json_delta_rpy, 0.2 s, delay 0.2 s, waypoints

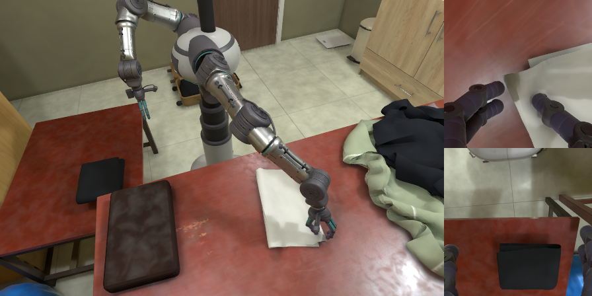R 273 40 861, 0 0 -100, 0 100 0, 83, tips 0 -50 96, 8 49 97, -8 49 97. L -134 660 770, -11 36 -93, 73 -61 -32, 20, tips 0 16 96, 8 -15 97, -8 -15 97. Camera 167 888 1472, -14 -66 -74, -95 29 -8

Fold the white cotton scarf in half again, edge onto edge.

{"right": {"position": {"x": 0.1, "y": -0.2, "z": 0.0}}, "left": {"position": {"x": -5.2, "y": -20.9, "z": 36.3}, "rotation": {"roll": -7.7, "pitch": -3.0, "yaw": 3.9}, "grip": 0.25, "thumb": {"thumb_x": 0.0, "thumb_y": 0.0, "thumb_z": 0.1}, "index": {"index_x": 0.0, "index_y": -0.3, "index_z": 0.6}, "middle": {"middle_x": 0.0, "middle_y": 0.2, "middle_z": 0.6}}}
